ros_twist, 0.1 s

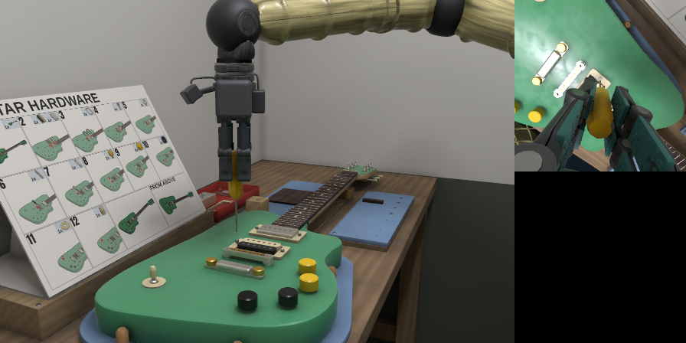R 769 -182 184, 0 0 -100, 31 -95 0, 20. Base. Camera 469 568 379, 32 -92 -24, -94 -33 0

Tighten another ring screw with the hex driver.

twist: {linear: {x: -0.015, y: 0.006, z: -0.029}, angular: {x: 0.00, y: -0.01, z: -0.97}}
gripper: {position: 0.000}
cmd_vel: {linear: {x: 0.000, y: 0.000}, angular: {z: 0.00}}
